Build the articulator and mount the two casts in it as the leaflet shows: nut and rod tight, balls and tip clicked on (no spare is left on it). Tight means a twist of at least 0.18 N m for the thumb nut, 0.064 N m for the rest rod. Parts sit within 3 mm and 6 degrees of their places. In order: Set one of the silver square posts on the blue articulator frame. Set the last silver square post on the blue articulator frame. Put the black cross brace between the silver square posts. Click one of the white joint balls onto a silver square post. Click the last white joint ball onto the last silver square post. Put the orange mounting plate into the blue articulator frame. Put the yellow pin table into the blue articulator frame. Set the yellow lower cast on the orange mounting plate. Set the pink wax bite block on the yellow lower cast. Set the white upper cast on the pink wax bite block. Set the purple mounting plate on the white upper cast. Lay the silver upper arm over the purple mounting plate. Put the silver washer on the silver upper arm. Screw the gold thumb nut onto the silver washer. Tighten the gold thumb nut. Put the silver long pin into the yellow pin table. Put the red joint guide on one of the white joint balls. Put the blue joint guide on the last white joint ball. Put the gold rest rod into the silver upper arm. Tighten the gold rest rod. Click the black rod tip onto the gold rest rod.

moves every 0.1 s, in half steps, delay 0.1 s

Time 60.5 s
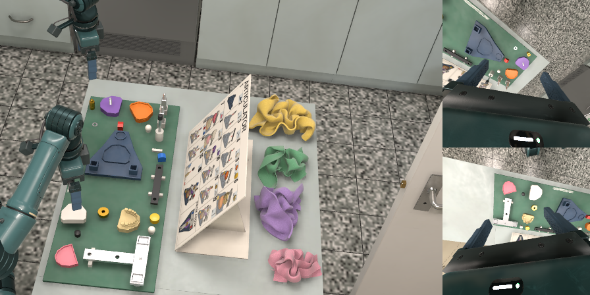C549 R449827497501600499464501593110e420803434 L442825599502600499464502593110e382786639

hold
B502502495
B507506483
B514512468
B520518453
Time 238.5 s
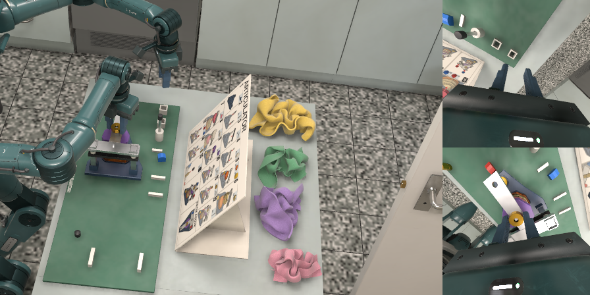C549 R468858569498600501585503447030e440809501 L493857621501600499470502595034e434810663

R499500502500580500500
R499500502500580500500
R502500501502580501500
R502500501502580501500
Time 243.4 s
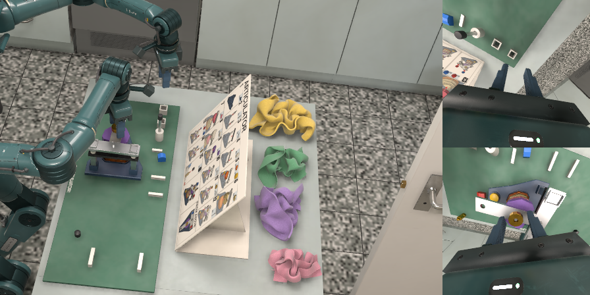C549 R467858569498600502558503418046e440809500 L493857621501600499470502595034e434810663

R499500502500438500500
R498500499501438498500
R498500499501438498500
R500500500500438500500
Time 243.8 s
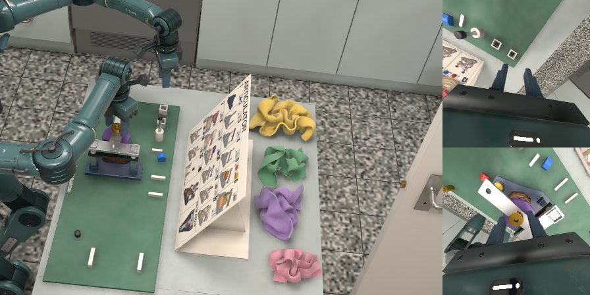C549 R468858569498600502585503448046e440809500 L493857621501600499470502595034e434810663

R500500500500438500500
R500500500500438500500
R500500500500440500500
R500500500500438500500
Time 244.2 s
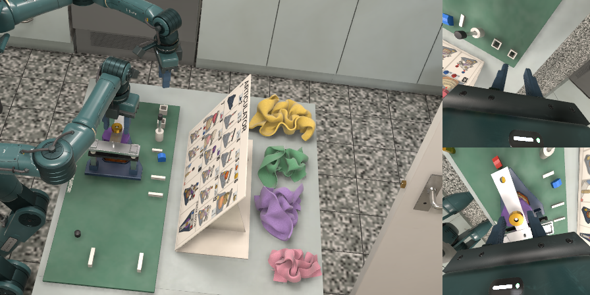C549 R469858570497600501600503492046e440810501 L493857621501600499470502595034e434810663

R500500500501438498500
R502500501501444498500
R502500501500466500500
hold
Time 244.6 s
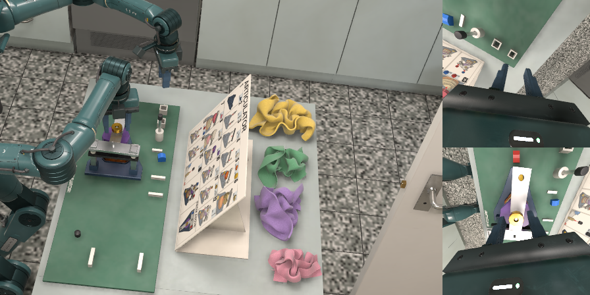C549 R469858570498600500596502529046e440810501 L493857621501600499470502595034e434810663

hold
hold
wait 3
R498500499500500500494
hold
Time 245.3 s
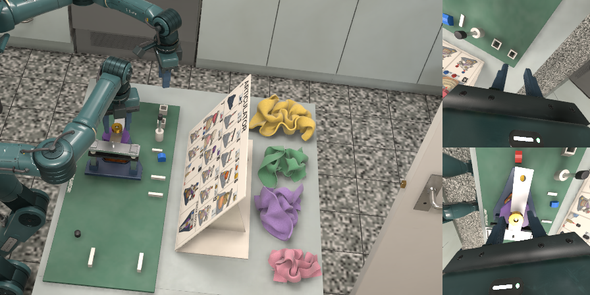C549 R469858570498600500596502529042e440810501 L493857621501600499470502595034e434810663

R500500500500500500494
R500500500500500500494
R500500500500500500494
R500500500500500500494
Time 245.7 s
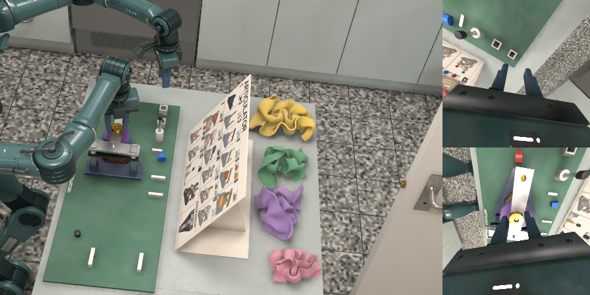C549 R469858570498600500596502529030e440810501 L493857621501600499470502595034e434810663

R500500500500500500494
hold
hold
hold
hold
hold
R500500500500500500504
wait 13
R500500500500508500500
R500500500500536500500
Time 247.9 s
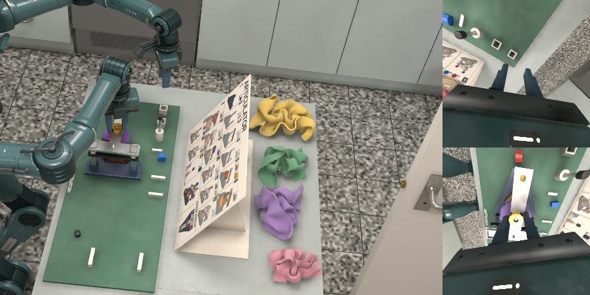C549 R469858570497600500596502527030e440810501 L493857621501600499470502595034e434810663

R500500500500564500500
R500500500500578500500
R500500500500580500500
R500500500500580500500
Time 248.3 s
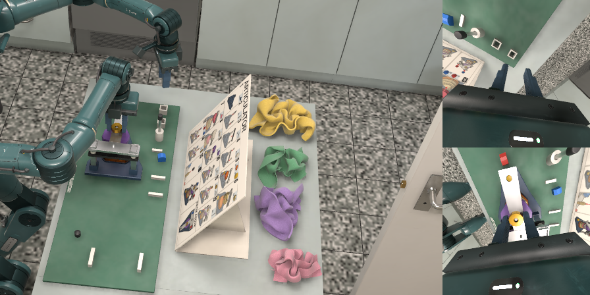C549 R469858570498600501598503482030e440809501 L493857621501600499470502595034e434810663

R500500500500580500500
R500500500499580502500
R500500500499580502500
R500500500500580500500
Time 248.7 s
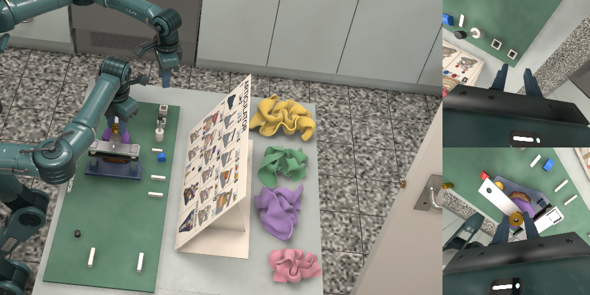C549 R468858569498600502571503430030e440809500 L493857621501600499470502595034e434810663

R500500500500580500500
R500500500499580502500
R500500500499580502500
R499500502500580500500
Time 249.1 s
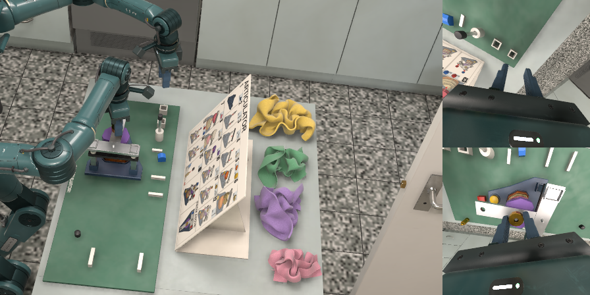C549 R466858569499600503519503402030e440808500 L493857621501600499470502595034e434810663

R499500502500580500500
R500500500502578501500
R500500500501578503500
R500500500499580502500
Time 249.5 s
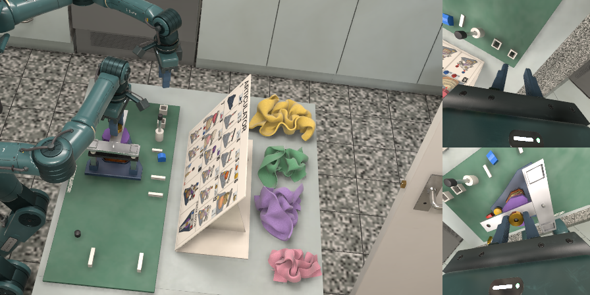C549 R465858569501600503461503408030e440808500 L493857621501600499470502595034e434810663

R502500501500580500500
R500500500500580500500
R500500500500582500500
R500500500500572500500
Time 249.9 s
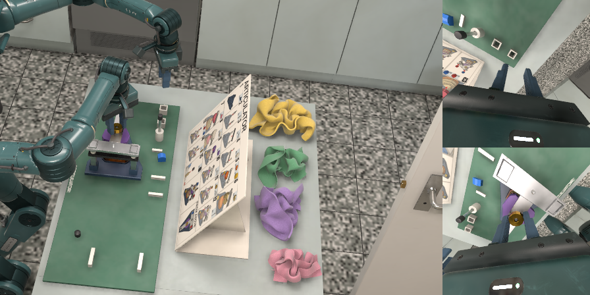C549 R465859571502600502412503453030e440807500 L493857621501600499470502595034e434810663

R500500500500544500500
hold
hold
R500500500500500500516
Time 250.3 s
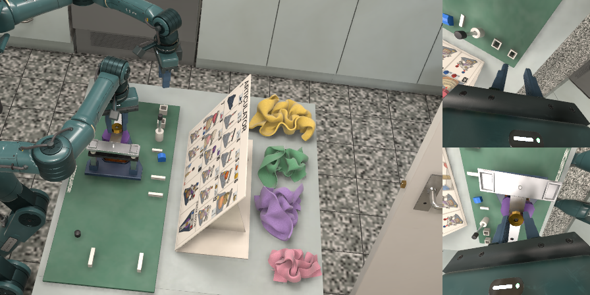C549 R465859571502600501404503471030e440807501 L493857621501600499470502595034e434810663

hold
hold
hold
hold
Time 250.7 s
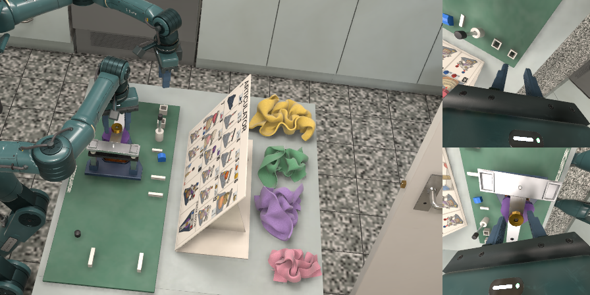C549 R465859571502600501404503471046e440807501 L493857621501600499470502595034e434810663

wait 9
R500500500500494500500
R500500500500472500500
R500500500500450500500
R500500500500440500500
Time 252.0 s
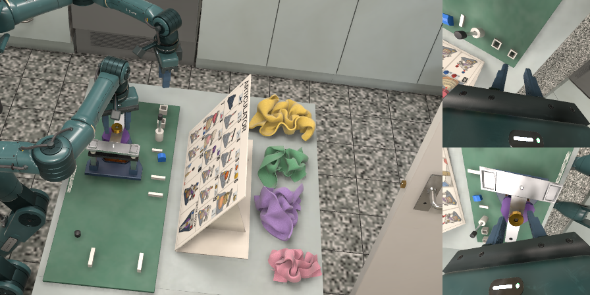C549 R465859571502600502409503458046e440807500 L493857621501600499470502595034e434810663

R500500500500438500500
R501500498501438498500
R501500498501438498500
R500500500500438500500
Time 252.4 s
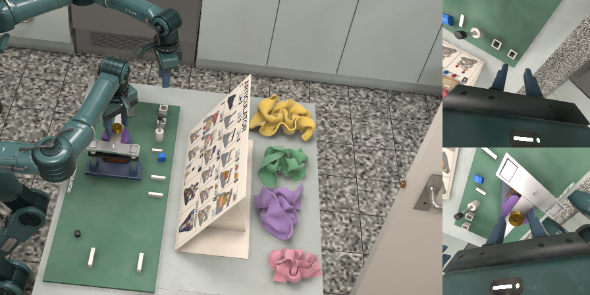C549 R465859570502600503438503422046e440808500 L493857621501600499470502595034e434810663

R499500502500438500500
R499500502500438500500
R500500500500438500500
R500500500500438500500
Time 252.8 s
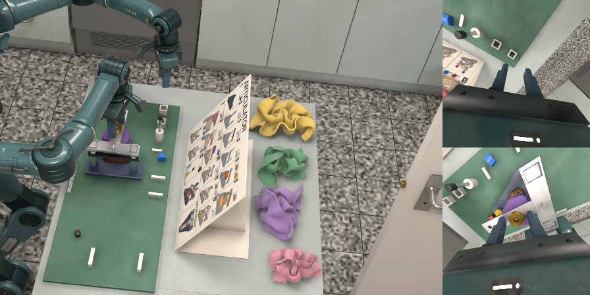C549 R466858569500600503480503402046e440808500 L493857621501600499470502595034e434810663

R500500500501438498500
R500500500501438498500
R500500500500438500500
R500500500500438500500
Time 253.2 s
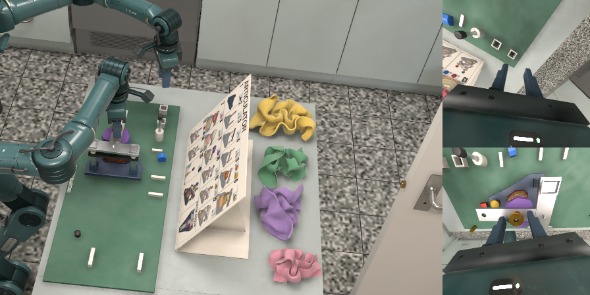C549 R467858569499600503526503404046e440809500 L493857621501600499470502595034e434810663

R500500500500438500500
R500500500500440500500
R500500500500438500500
R500500500501438498500
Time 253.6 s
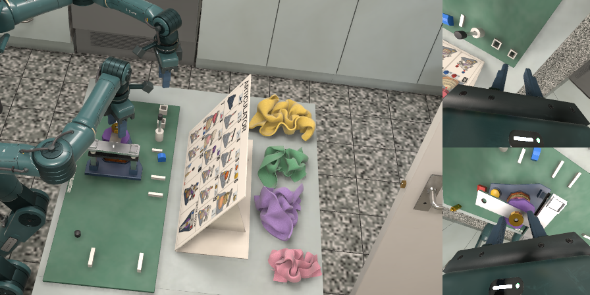C549 R468858569498600503566503425046e440809500 L493857621501600499470502595034e434810663

R500500500501438498500
R501500498500438500500
R501500498500438500500
R500500500500438500500
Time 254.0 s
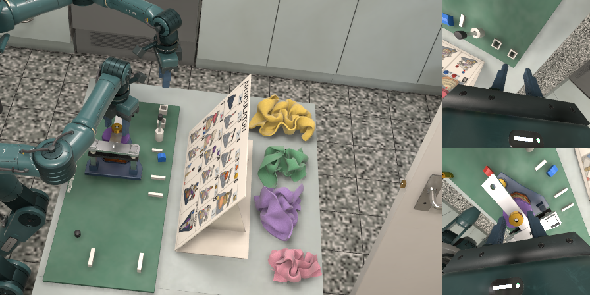C549 R468858569497600502593503463046e440809500 L493857621501600499470502595034e434810663

R498500499500440500500
R498500499500438500500
R500500500500438500500
R499500502501444498500
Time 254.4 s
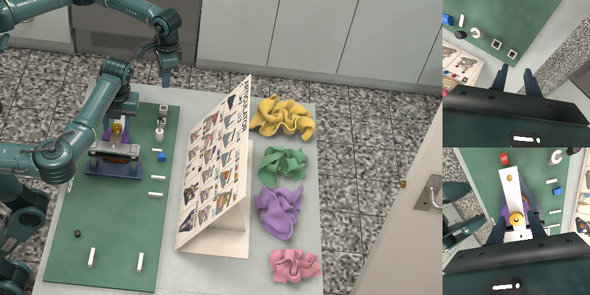C549 R469858570497600501600503509046e440810501 L493857621501600499470502595034e434810663

R499500502501468498500
R500500500500490500500
hold
R500500500500500500500
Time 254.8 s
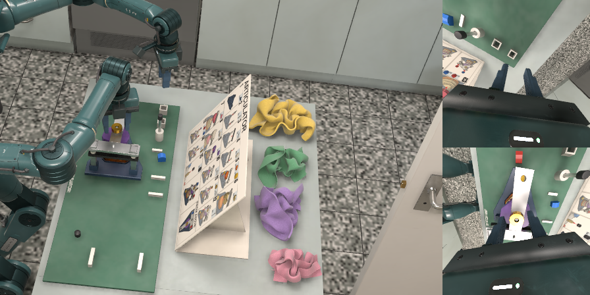C549 R469858570497600500596503529046e440810501 L493857621501600499470502595034e434810663

hold
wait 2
R500500500500500500494
hold
R500500500500500500494
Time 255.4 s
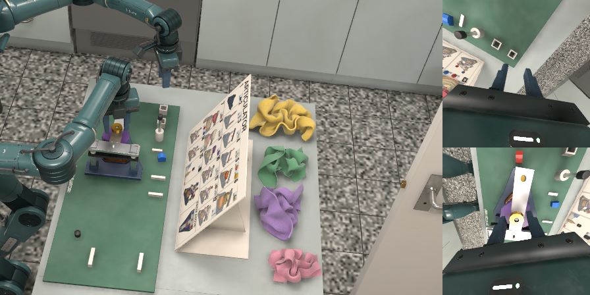C549 R469858570497600500596503529040e440810501 L493857621501600499470502595034e434810663

R500500500500500500494
R500500500500500500494
R500500500500500500494
R500500500500500500494
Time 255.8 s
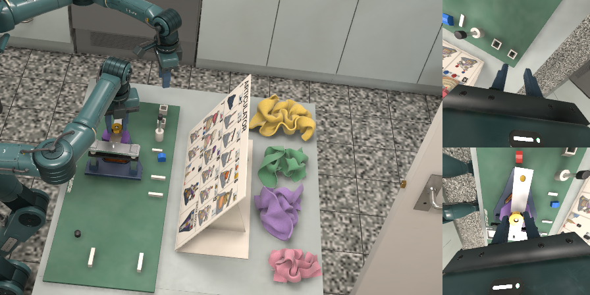C549 R469858570497600500596503529030e440810501 L493857621501600499470502595034e434810663

hold
hold
hold
R500500500500500500504
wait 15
R500500500500508500500
R500500500500536500500
R500500500500566500500
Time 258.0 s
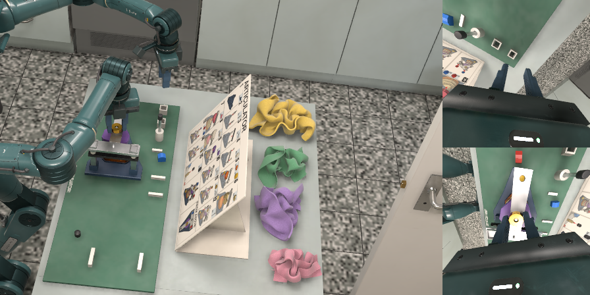C549 R469858570497600500597503524030e440810501 L493857621501600499470502595034e434810663

R500500500500578500500
R500500500499578502500
R500500500499580502500
R498500499500580500500
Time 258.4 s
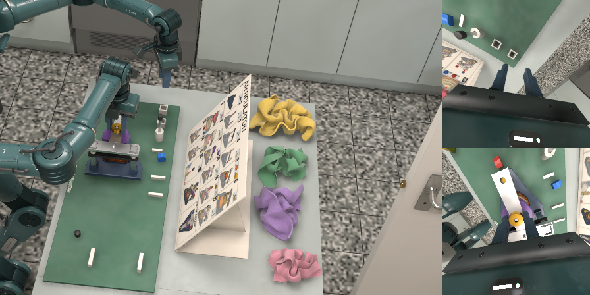C549 R468859569497600502594503467030e440809500 L493857621501600499470502595034e434810663

R498500499500580500500
R500500500499580502500
R500500500499580502500
R499500502499580502500
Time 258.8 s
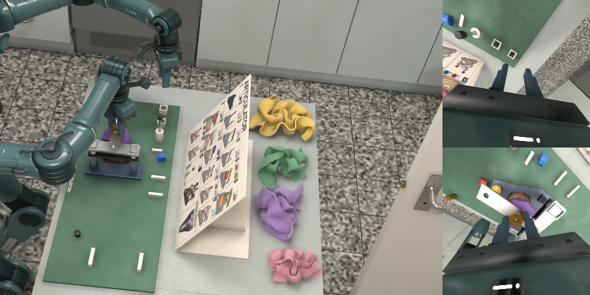C549 R467859569498600503560503420030e440809500 L493857621501600499470502595034e434810663

R499500502499580502500
R500500500502580501500
R500500500502580501500
R500500500500580500500
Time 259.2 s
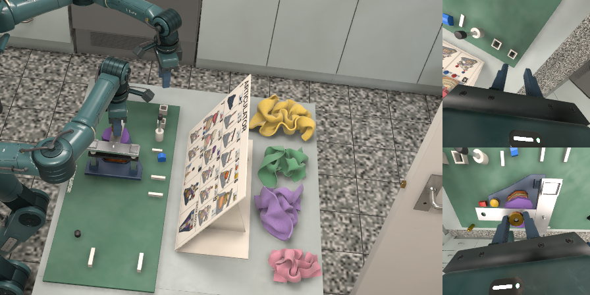C549 R466859569500600504497504400030e440808500 L493857621501600499470502595034e434810663

R499500502499580502500
R499500502499580502500
R500500500500580500500
R500500500500580500500
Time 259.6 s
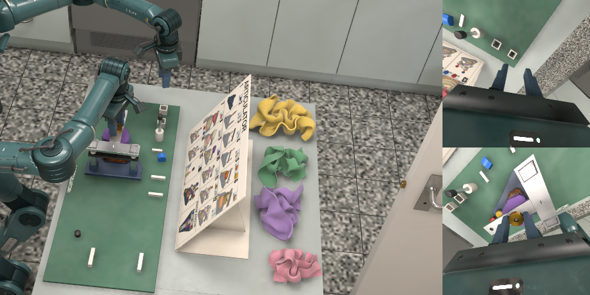C549 R465859570502600502440503420030e440807500 L493857621501600499470502595034e434810663

R500500500502578501500
R500500500500580500500
R500500500500574500500
R500500500499544502500
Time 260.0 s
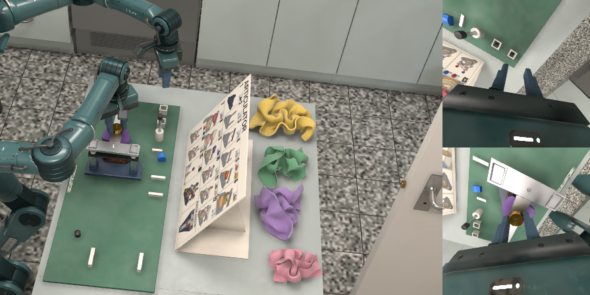C549 R465859571503600501409503459030e440807500 L493857621501600499470502595034e434810663

hold
hold
R500500500500500500516
hold
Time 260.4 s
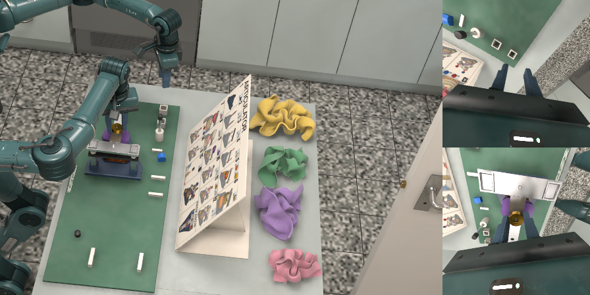C549 R465859571502600501404503471030e440806501 L493857621501600499470502595034e434810663

hold
hold
hold
hold
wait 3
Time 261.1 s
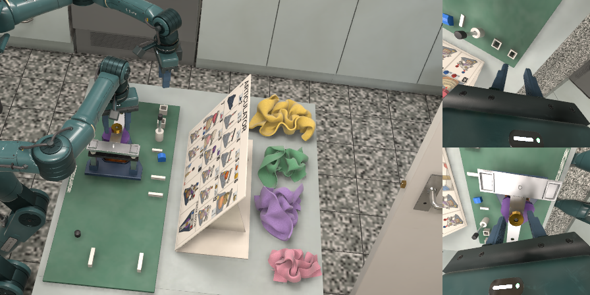C549 R465859571502600501404502471046e440807501 L493857621501600499470502595034e434810663

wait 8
R500500500500494500500
R500500500500472500500
R500500500500450500500
R500500500500440500500
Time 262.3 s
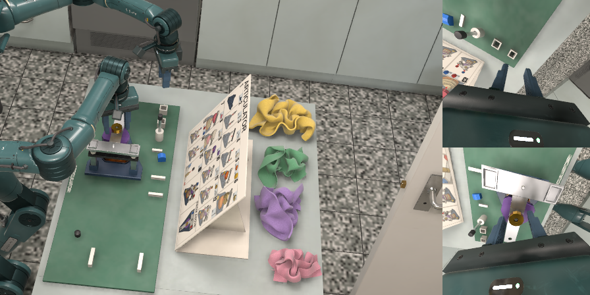C549 R465859571502600502415502448046e440807501 L493857621501600499470502595034e434810663

R500500500500438500500
R500500500501438498500
R500500500501438498500
R501500498500438500500
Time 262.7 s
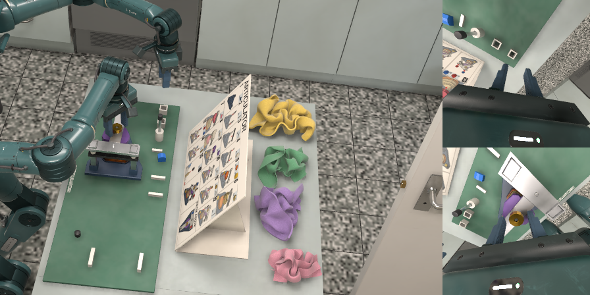C549 R465859570502600503442503418046e440807500 L493857621501600499470502595034e434810663

R501500498500438500500
R500500500500438500500
R500500500500438500500
R500500500500440500500
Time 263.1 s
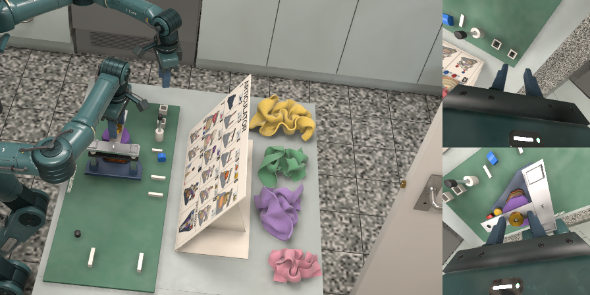C549 R466859569500600503486503401046e440808500 L493857621501600499470502595034e434810663

R499500502500438500500
R499500502501438498500
R499500502501438498500
R500500500500438500500
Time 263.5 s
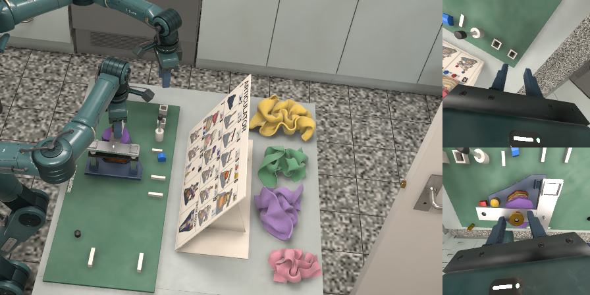C549 R467859569500600503531503405046e440808500 L493857621501600499470502595034e434810663

R500500500500438500500
R500500500500438500500
R500500500500438500500
R500500500500440500500
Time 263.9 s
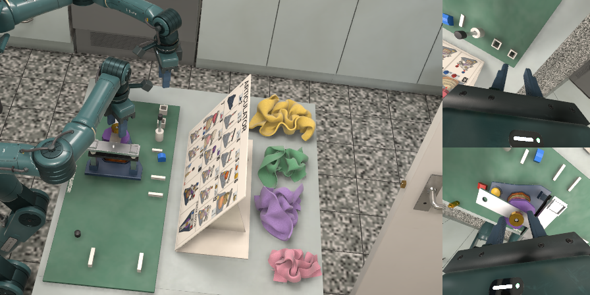C549 R468859569498600503571503429046e440809500 L493857621501600499470502595034e434810663

R500500500501438498500
R500500500501438498500
R500500500500440500500
R500500500500438500500
